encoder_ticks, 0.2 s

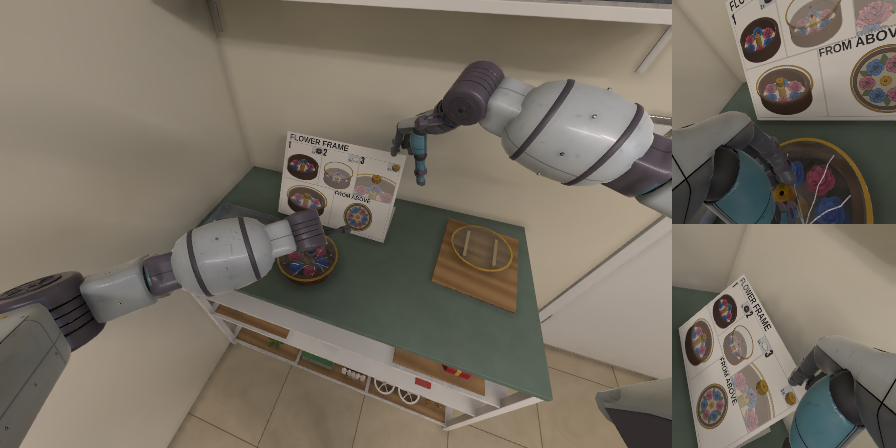R joints 74 62 -61 111 59 -68 36, 694 -296 313, 0 -1 -100, 98 19 0, 83, tips 21 -14 152, 22 125 154, 8 54 93. L joints 65 29 -82 107 21 -88 90, 631 -3 68, 0 -2 -100, -97 -23 1, 16, tips 21 -41 152, 34 -76 153, 9 -79 154. Torso joints 554. Base. Head -9 48. Camera 126 -12 733, 67 -11 -74, -16 -99 0
2891,2757,1353,3309,2725,1270,2456,83,21,-14,152,22,125,154,8,54,93,2788,2381,1111,3260,2290,1052,3075,16,21,-41,152,34,-76,153,9,-79,154,554,0,0,2048,1945,2589

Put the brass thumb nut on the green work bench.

2890,2756,1352,3310,2724,1269,2457,83,21,-14,152,22,130,153,8,54,93,2787,2333,1115,3228,2289,924,3208,2,23,-56,147,32,-69,151,8,-71,151,554,0,0,2048,1945,2589
